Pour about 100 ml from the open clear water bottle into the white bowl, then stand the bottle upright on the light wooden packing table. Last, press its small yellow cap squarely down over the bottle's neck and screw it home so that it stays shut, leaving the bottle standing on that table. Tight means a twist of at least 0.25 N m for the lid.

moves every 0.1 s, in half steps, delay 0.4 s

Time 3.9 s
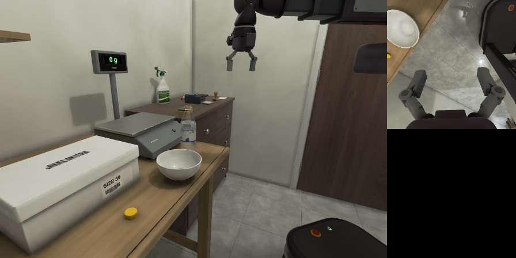C518 R542504411500600500595500531070e567456413

hold
R503500503500492503500
R506500505500482506500
R510500510500468508500
R515498514502456510500
R518498516502448513500
R519498518505444515500
R522496518506440517500
R522496518509438517500
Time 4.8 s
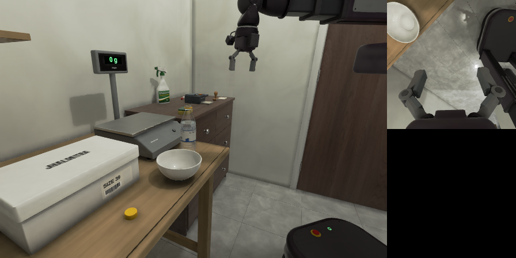C518 R544504412495600500588505548070e570456414

R522494518512438517500
R522494518513440515500
R520494516513446515500
R517494514513452512500
R515496511512462511500
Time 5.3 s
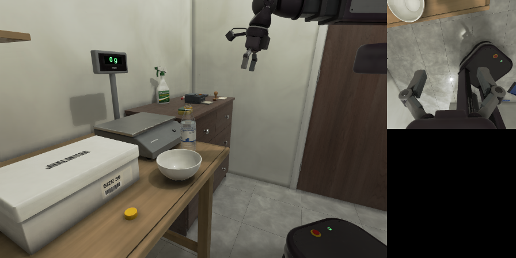C518 R549503417481598500548510587070e582456418

R509496508509472508500
R506498505504484504500
R501498501
hold
R500500500
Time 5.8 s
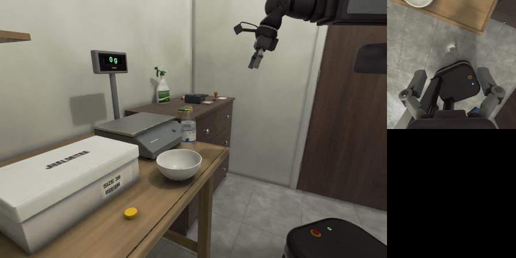C518 R554502420469595500505502600070e594456421

hold
R500504500
R500512500e500512497
R500524500e501526499
R500538500e499536499
R500550500e499544499
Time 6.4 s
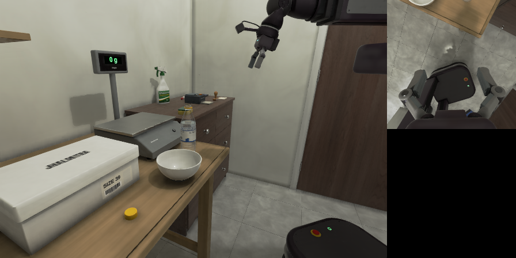C518 R555502421468595500500501600070e595456422

R500558500e496544499
R499558501501500501500e496544499
R499556501e497544500
R500554500e500544500
R501556501e500544500
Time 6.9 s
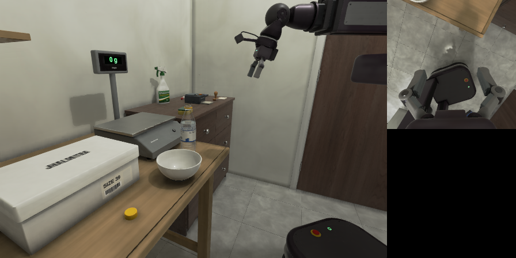C518 R555511421469595500500500600070e595463422

R501556501e500544500
R500556500e499544501
R500556500e497544500
R500556500e497544500
R500554500e500544500
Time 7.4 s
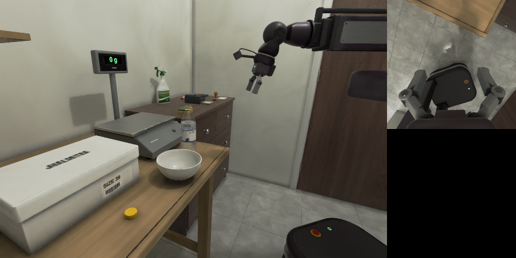C518 R555523421469595500500500600070e595476421

R500554500e500544500
R500548500e501544501
R500538500e503538500
R500520500e501522501
hold
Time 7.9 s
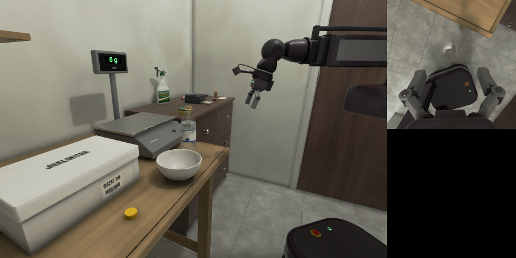C518 R555536421469595500500500600070e595488421

hold
hold
hold
R480494506499500510500
R459486511499502521500
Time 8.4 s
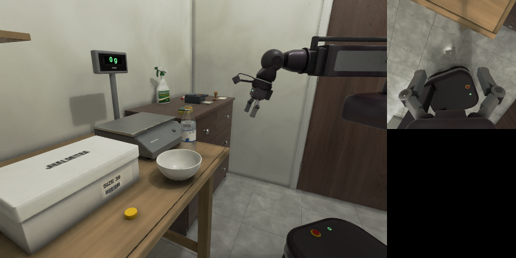C518 R555542421468595500500500600070e595496421

R441478519500504533500
R430468525500504541500
R422454528502504548500
R418442533502506554500
R422434537502506557500
R431428537503506555500
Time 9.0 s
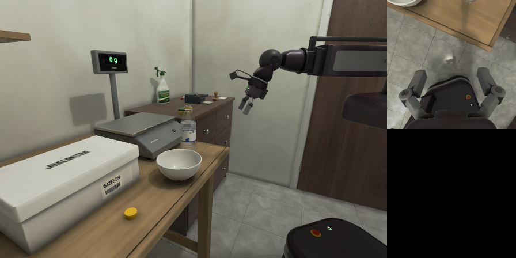C518 R547539423455589500502500600070e594496423

R445430533505506551500
R457436528503504544500
R470450524503504532500
R481462518502504524500
R492478509
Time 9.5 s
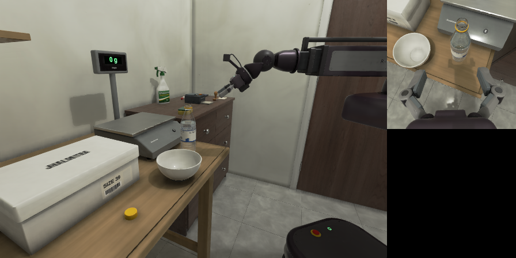C518 R526524432419558505506500600070e591496429

R499492501500500506500
R500498500
hold
hold
R500504500
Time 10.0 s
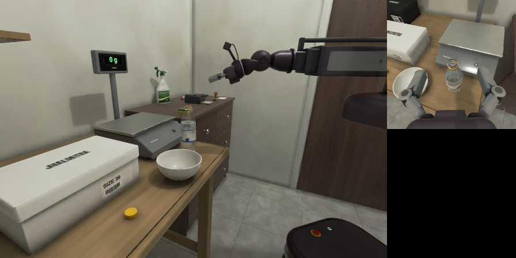C518 R519513437407535509509500600070e589496431

R500514500e500516500
R500526500e500526500
R500538500e500536500
R500546500e500542500
R500554500e497544500
R499558501e497544500
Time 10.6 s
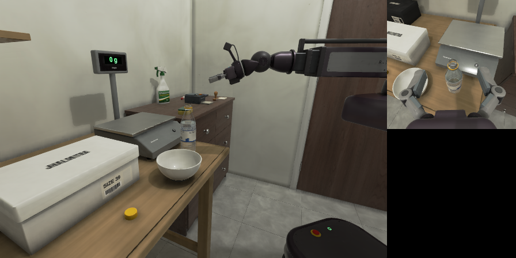C518 R519514437406534509509500600070e589497431

R499554501e497544500
R501552501e500544500
R501550501e500544500
R500548500e500544500
R500552500e499544499
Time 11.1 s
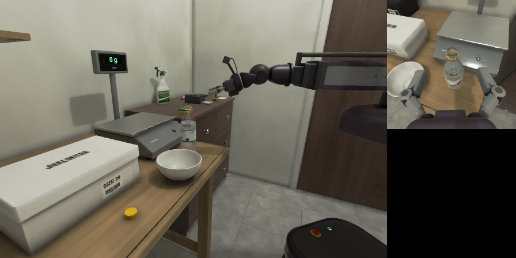C518 R519526437407536508509500600070e589509431

R500552500e500544500
R500550500e500544500
R500550500e500544500
R500548500e500544500
R500552500e500544500
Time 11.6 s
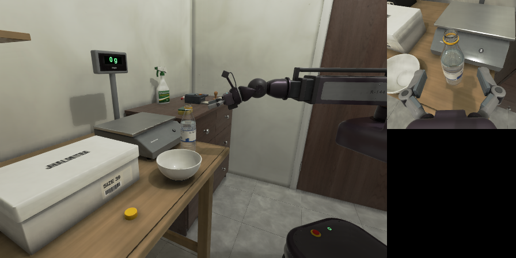C518 R519539437407536508509500600070e589521432

R500550500e500544500
R500550500e500544500
R500550500e500544500
R500546500e500544500
R500538500e503544500
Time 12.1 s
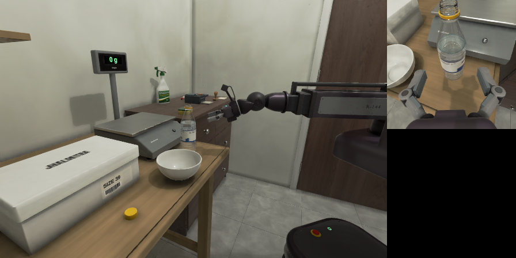C518 R519552437407536508509500600070e589534431

R501526501e503532500
R500514500e500514500
hold
hold
hold
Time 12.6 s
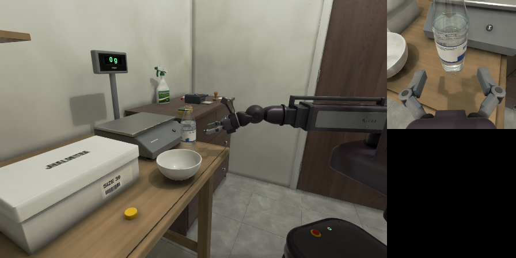C518 R519563437407535508509500600070e589546431

R486498503
R469498504
R454500506
R445500506
R439500506
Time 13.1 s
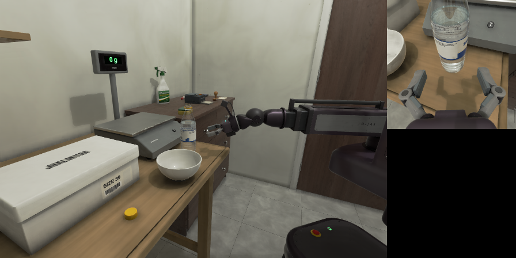C518 R519565437406534508509500600070e589548431

R441500505
R451498503
R465498503
R476498502
R483500503
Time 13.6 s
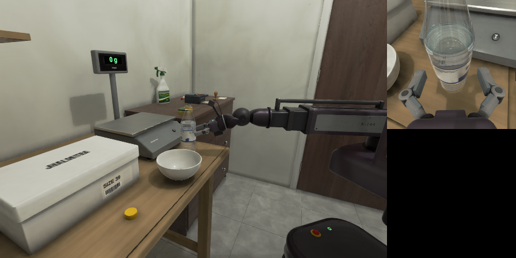C518 R505565439406534509509500600070e577548433

R490500502
hold
R501498499500500500460
R500498500500500500460
R500500500500500500460
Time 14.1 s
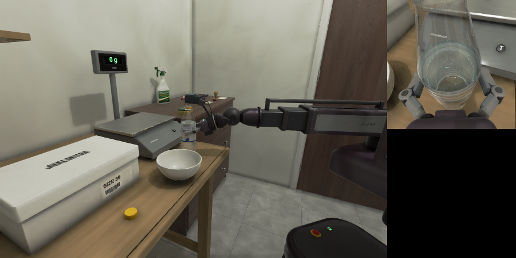C518 R497565439406534509509500600070e568548434

R500500500500500500460
R500500500500500500490
R499500501500500500490
R499500501499500499490
R499500501499500499490
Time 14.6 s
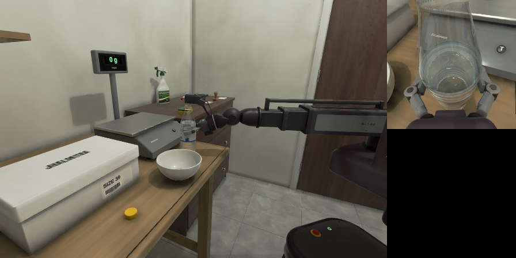C518 R497565439406534509509500600061e567548434

hold
hold
hold
hold
R500496500
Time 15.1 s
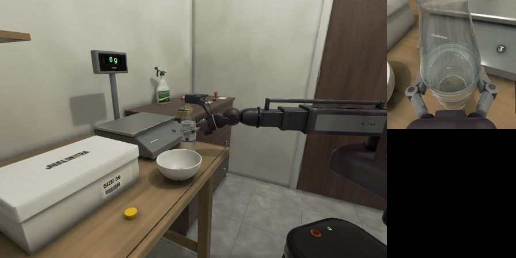C518 R497565439406534508509500600060e567548434

R500484500e499482499
R500470500e499470499
R501464501e500466500
R501472501e501476499
Re501490499
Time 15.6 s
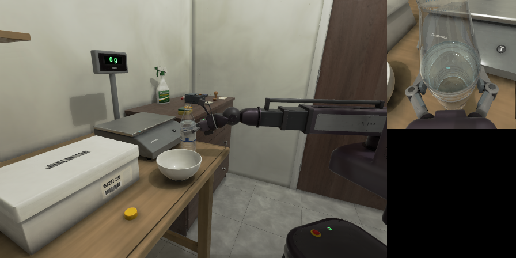C518 R497564439407535508509500600060e567548434

hold
hold
hold
R500498497510500501500
R497498494520498499500
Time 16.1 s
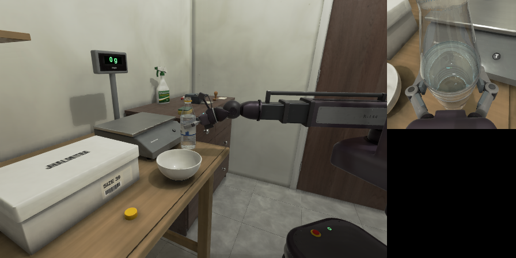C518 R497558439407535508509500600060e567541434

R495498490527494498500
R494500489532492497500
R494500486539494496500
R492500482544494494500
R491500478545494493500
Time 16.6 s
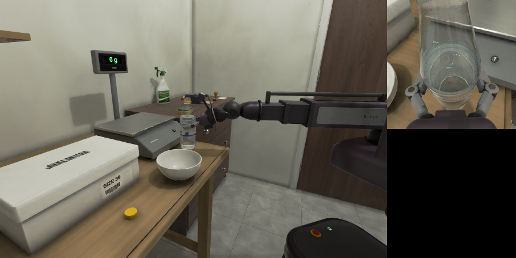C518 R496558439407534511508490599060e567541433

R489498479545496493500
R489498479544496491500
R491500478545494490500
R491500478545494490500
R489500479543494488500
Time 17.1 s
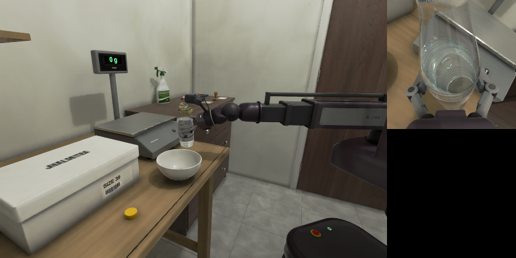C518 R494558434408534518500453588060e564541426

R489498482543494486500
R492498482543492486500
R495498487543490486500
R497500492541490486500
R498498496534490487500
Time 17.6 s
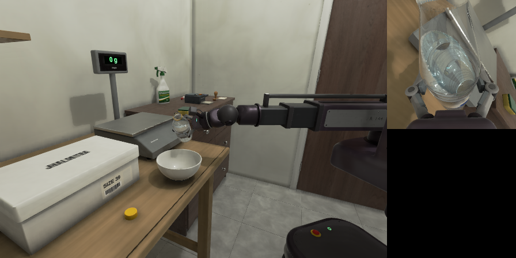C518 R491558428410534528490422561060e560542417

R500498497528490490500
R500498500522492491500
R501498501520492494500
R501500501517492494500
R501500501515494495500
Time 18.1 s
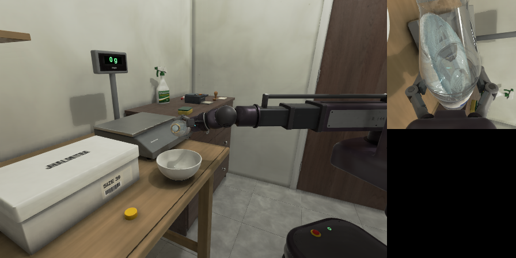C518 R490558425412534533475407528060e557542412

R500498500511496497500
R501498499508498497500
hold
hold
hold
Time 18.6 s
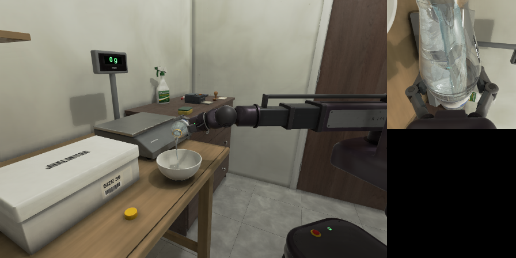C518 R490558426412534532468406510060e557542413

hold
hold
hold
hold
hold
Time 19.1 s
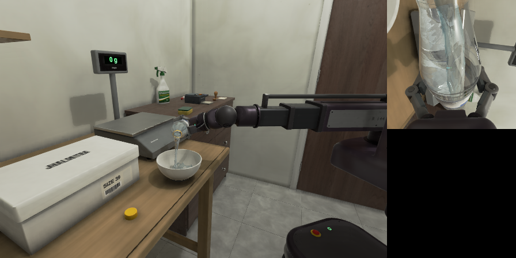C518 R490558425412534533467406508060e557542412

hold
hold
hold
hold
hold
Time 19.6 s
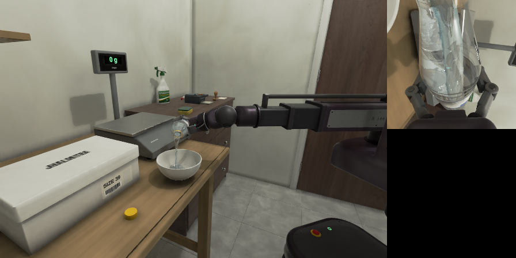C518 R490558425412534533467406508060e557542412

hold
hold
hold
R500500500493502502500
R500498500483506506500
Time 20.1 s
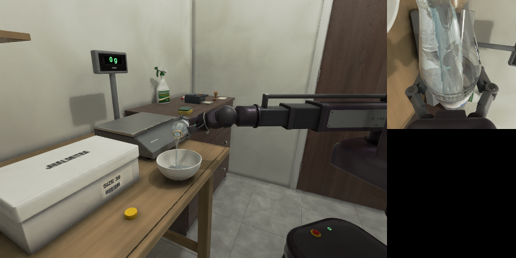C518 R490558425412534533467406508060e557542412

R500498500478510509500
R501498501472510510500
R503500503466512513500
R504498504462514514500
R506498505462516514500
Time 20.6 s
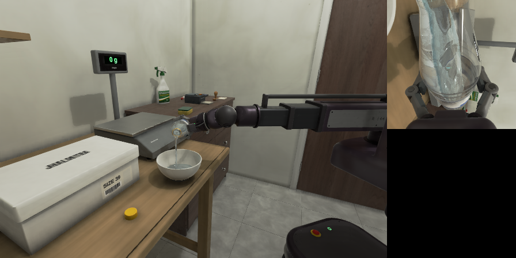C518 R490558425412534533470406517060e557542412

R506498508462516514500
R507498510459514514500
R507500510459514514500
R509498511461514513500
R508498512462514514500
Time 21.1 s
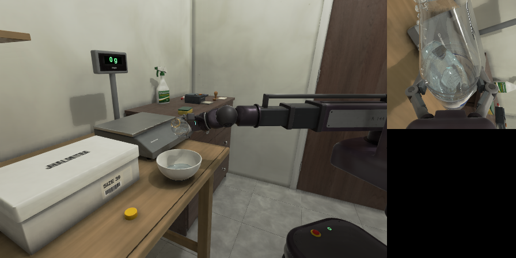C518 R490558426412534533486415550060e558542413

R508500512461514516500
R509500511459516514500
R509498511459516514500
R509498511461514513500
R507500510461514513500
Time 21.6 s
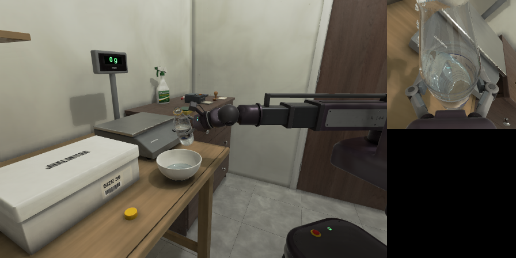C518 R492558429411534531505439579060e560541416

R506500508461514513500
R504500507465512511500
R504500507471510511500
R504498504478508506500
R503498503485506505500
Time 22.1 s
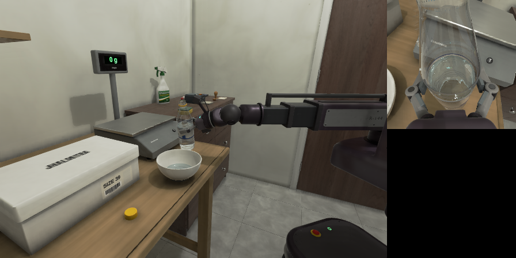C518 R494558432411534531523476594060e563542418

R501500501492504503500
hold
R500500500
hold
hold
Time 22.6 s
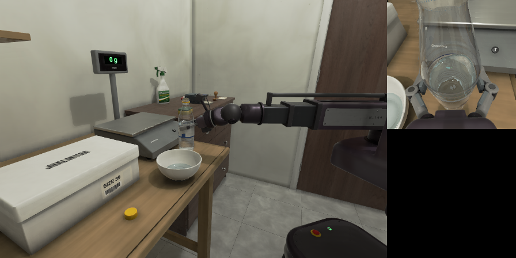C518 R495558433411534530531499595060e564541420

hold
hold
hold
R500504500e501508499
R500516500e501520499
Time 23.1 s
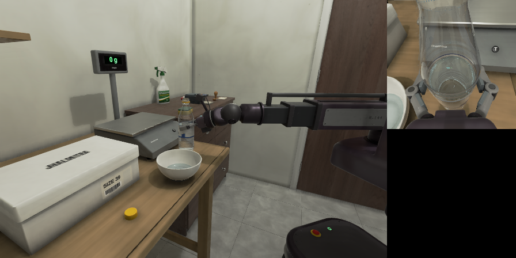C518 R495558433411534530532500595060e563541420

R500530500e501532501
R501534501e501536501
R501528501e501530501
Re500514500
hold
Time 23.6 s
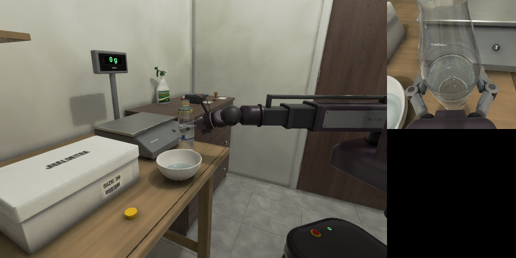C518 R495560433411534530532499595060e563543420

hold
hold
R500500500
hold
hold
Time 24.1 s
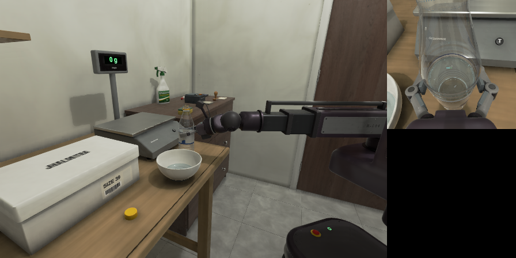C518 R495565433411534530532500595060e564548420

hold
R500500500500500500514
hold
hold
hold
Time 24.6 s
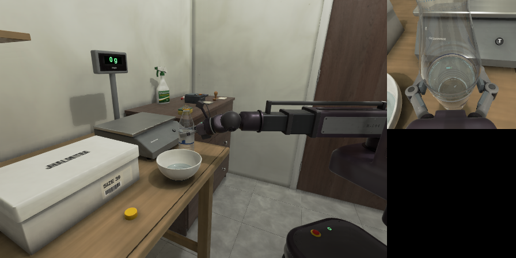C518 R495565433411534530532500595060e564548420

hold
R513502495499500499500
R531502490
R550500484
R563500479
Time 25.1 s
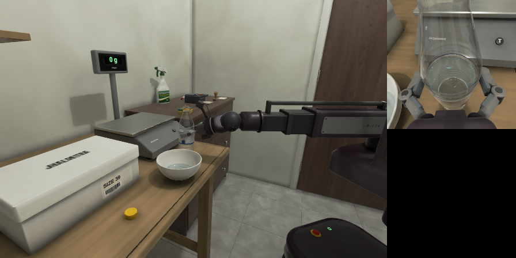C518 R495565433411534530532499595070e564548420

R562500481
R548500484
R527500492
hold
hold
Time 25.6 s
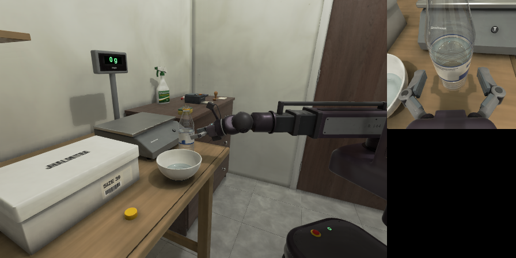C518 R507565429411534530532500595070e573548417

hold
hold
R500494500e500492500
R500480500e500480500
R500464500e500466500
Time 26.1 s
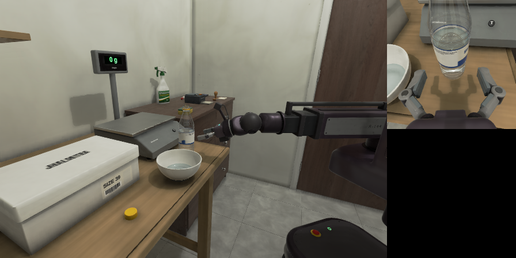C518 R512565428411534530532500595070e580548415

R500450500e501458499
R500444500e501456499
R500444500499500499500e503456500
R500448500e500456500
R500450500e500456500
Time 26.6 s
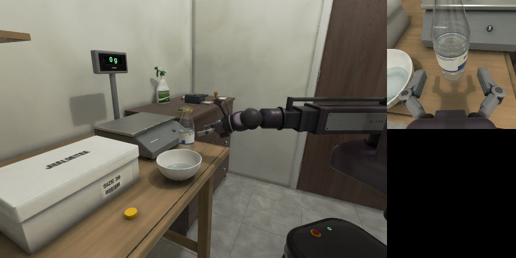C518 R512560428411534530532500595070e580544415

R500450500e500456500
R500450500e500456500
R500454500e500456500
R500466500e497460500
hold
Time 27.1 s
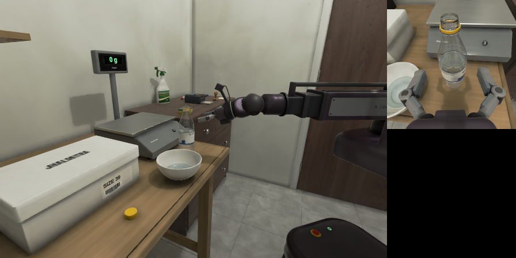C518 R512547428410533530532500595070e580532415

hold
hold
hold
hold
R490508485501500493476
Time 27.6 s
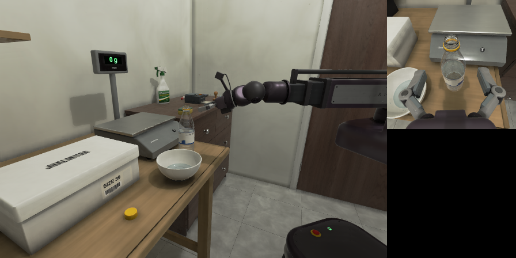C518 R512538427411535530532500595070e580521415

R479520467504498484500
R470530447505496477500
R464536433506492473500
R459544421507490466500
R454548414507488460500
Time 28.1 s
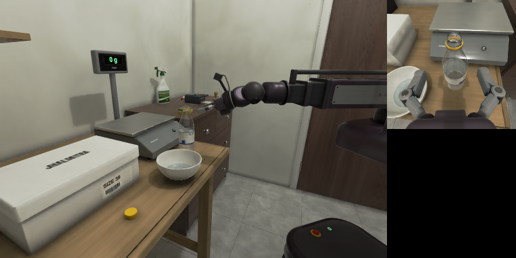C518 R510540425412537530531498595068e579522414

R453548410507486460500
R454548408507484460500
R457548408506482459500
R456544407504478457500
R456542407501476457500
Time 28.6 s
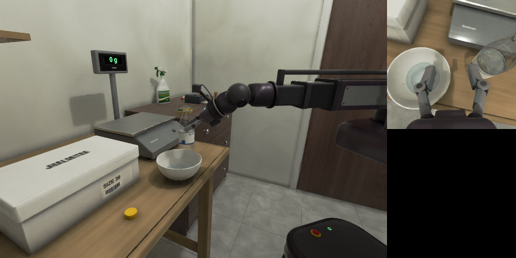C518 R499551405425560526521484597046e563522400

R453538407501476457500
R451534406501472457500
R447530407500470456500
R443526409496468455500
R442520413494468456500
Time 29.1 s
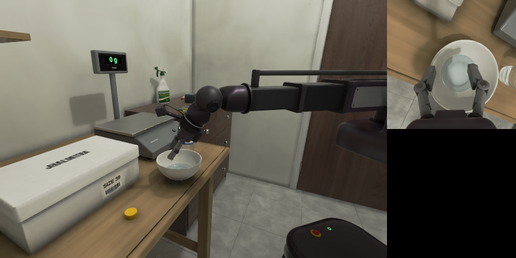C518 R487563380449584517494477597046e538522381

R443514426494470462500
R448508438493474469500
R460502455493480475500
R471500470495486482500
R485500486497492492500
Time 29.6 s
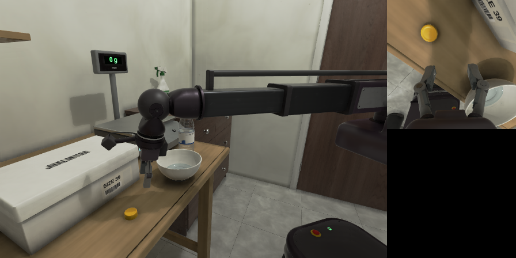C518 R472570355483598506459488590046e506522363

R496500496
hold
hold
R510498501
R517498499499500499500
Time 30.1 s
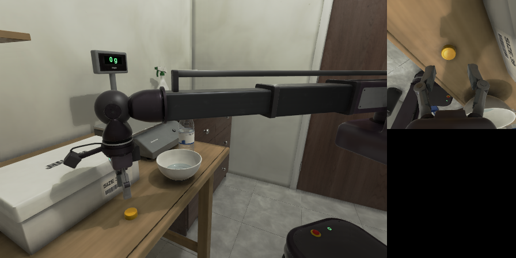C518 R464571346500600500445500584046e487522355

R514498499
hold
hold
hold
R500504500
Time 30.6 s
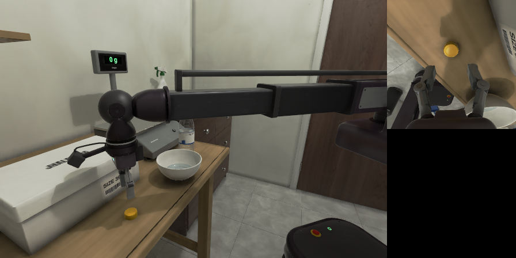C518 R466570346500600500445500584046e489522355

R500518500e501518501
R500534500e501534501
R499548501e501542501
R499554501e501544501
R500554500e501544501
